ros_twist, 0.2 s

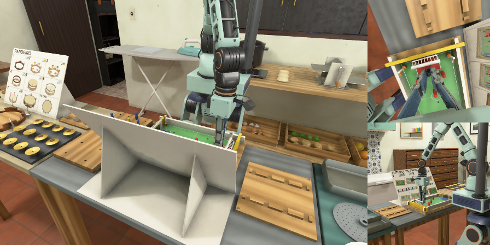R 390 152 885, 0 0 -100, 100 -1 0, 13. Base. Camera 960 274 1296, -79 -36 -50, -42 91 1

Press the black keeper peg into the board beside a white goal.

twist: {linear: {x: -0.006, y: 0.001, z: -0.011}, angular: {x: 0.00, y: 0.00, z: 0.00}}
gripper: {position: 0.000}
cmd_vel: {linear: {x: 0.000, y: 0.000}, angular: {z: 0.00}}
